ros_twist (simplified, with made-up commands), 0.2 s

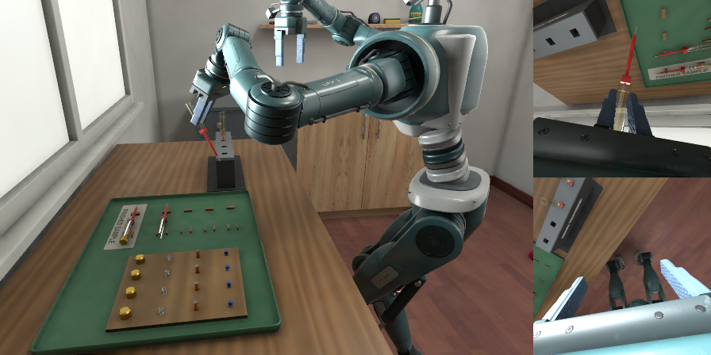R 417 -3 331, 0 0 -100, 0 -100 0, 110. L 465 357 219, 48 8 -87, -17 98 -1, 17. Base. Camera -187 1048 442, 51 -77 -38, -84 -55 0

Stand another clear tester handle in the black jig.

right_twist: {linear: {x: 0.000, y: 0.000, z: 0.000}, angular: {x: 0.00, y: 0.00, z: 0.00}}
right_gripper: {position: 0.110}
left_twist: {linear: {x: 0.050, y: -0.099, z: 0.016}, angular: {x: 0.02, y: -0.46, z: -0.98}}
left_gripper: {position: 0.000}
cmd_vel: {linear: {x: 0.000, y: 0.000}, angular: {z: 0.00}}
